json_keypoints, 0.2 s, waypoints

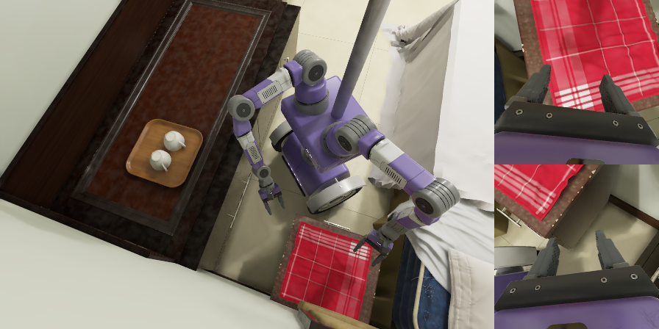R 368 204 87, 0 67 -74, 100 0 0, 60. L 122 565 116, 61 27 -74, 39 -92 -1, 80. Camera 525 489 1478, -9 -37 -93, -90 42 -8
{"right": {"points": [368.3, 123.5, 176.6, 328.5, 204.0, 87.5, 408.5, 203.7, 87.4]}, "left": {"points": [48.1, 533.0, 205.1, 141.2, 518.9, 115.4, 101.9, 611.1, 116.1]}}

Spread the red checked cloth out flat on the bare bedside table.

{"right": {"points": [368.3, 123.6, 176.9, 328.5, 204.0, 87.7, 408.5, 203.8, 87.7]}, "left": {"points": [18.3, 506.1, 228.8, 111.9, 494.8, 139.2, 69.5, 585.6, 139.5]}}
